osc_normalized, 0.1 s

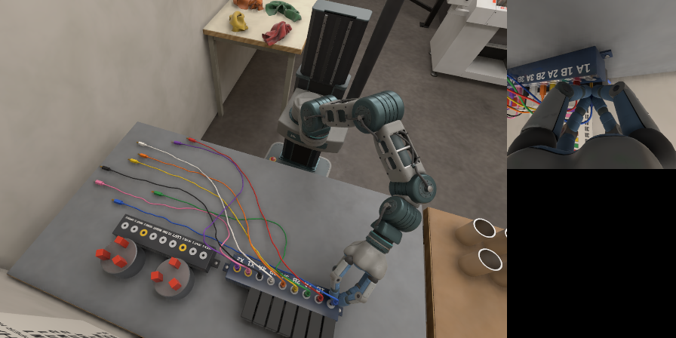R 748 296 87, 80 -22 -56, 58 55 60, 8, tips 0 -13 158, 13 0 158, 0 14 159, -14 0 158. Base. Camera 929 117 806, -52 -22 -83, -42 91 2

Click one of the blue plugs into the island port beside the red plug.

[0.001, -0.001, -0.010, -0.011, -0.009, 0.001, 1.00, 0.000, 0.000, 0.000, 0.000, 0.000, 0.000, 0.000, -0.003, -0.006, 0.000, 0.000, 0.000, 0.000, 0.000, 0.000]
